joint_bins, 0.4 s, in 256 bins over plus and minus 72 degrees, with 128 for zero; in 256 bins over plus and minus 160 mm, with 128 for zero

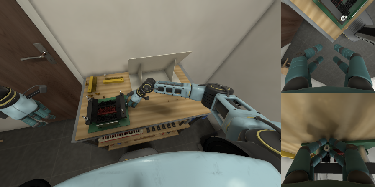R joints 57 35 -83 94 -97 47 55, 460 8 38, 6 61 -79, -100 9 0, 3, tips 18 -11 131, 19 9 130, -19 11 131, -19 -11 131. L joints 64 92 -55 129 96 -97 79, 347 348 232, 0 0 -100, -76 -65 0, 27, tips 19 21 131, 19 -22 131, -19 -21 131, -19 21 131. Torso joints 679. Base. Head -11 54. Camera 124 -13 609, 57 -12 -81, -20 -98 0

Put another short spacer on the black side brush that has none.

126 132 127 136 115 124 147 17 128 128 128 128 129 128 128 128 128 128 128 128 128 128 128 128 128 128 128 61 128 128 128 128 128 128 128 128 128 128 128 128 128 128 128 128 128 128
